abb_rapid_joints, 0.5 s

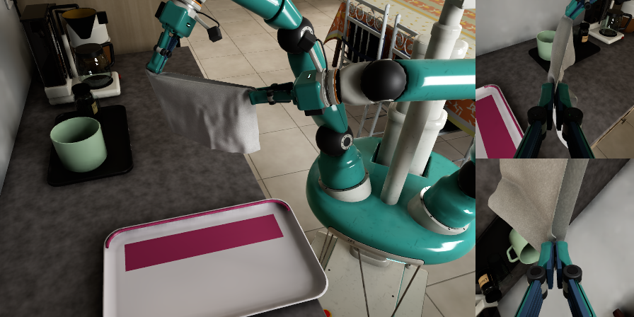R joints 28 2 45 -10 84 46, 401 -546 297, 58 -24 -78, 82 17 55, 2. L joints -50 32 69 41 39 122, 408 -292 289, 13 -95 -30, -99 -13 -1, 2. Torso joints 389. Camera 1006 -13 659, -69 -37 -63, -47 88 -1
T_ROB_R: MoveAbsJ [27.9,2.2,45.1,-9.7,84.0,46.4], vmax, fine, tool0;
T_ROB_R: g_MoveTo 1.6;
T_ROB_L: MoveAbsJ [-49.8,31.8,68.8,41.1,38.7,122.0], vmax, fine, tool0;
T_ROB_L: g_MoveTo 1.7;
Set_torso [388.7];

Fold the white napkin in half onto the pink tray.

T_ROB_R: MoveAbsJ [27.3,3.0,43.1,-10.6,85.2,46.8], vmax, fine, tool0;
T_ROB_R: g_MoveTo 0.0;
T_ROB_L: MoveAbsJ [-49.7,31.8,68.3,40.9,39.1,122.5], vmax, fine, tool0;
T_ROB_L: g_MoveTo 0.1;
Set_torso [336.0];
